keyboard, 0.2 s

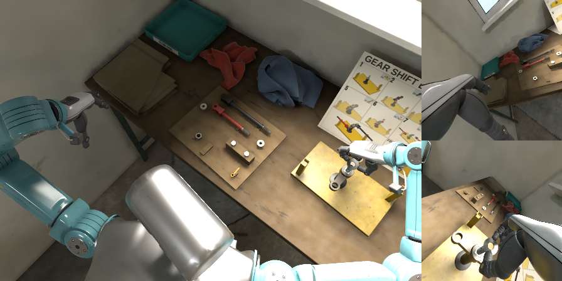R 372 863 346, 0 100 -1, -71 1 71, 16, tips 17 25 107, 18 67 108, 6 45 64. L -335 669 395, 0 100 0, -24 0 -97, 96, tips 15 12 123, 21 -106 124, 4 -106 125. Base. Camera 1830, -5 89 45, 100 5 0

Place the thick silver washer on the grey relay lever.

R> f4 s2 k3 l1 x4
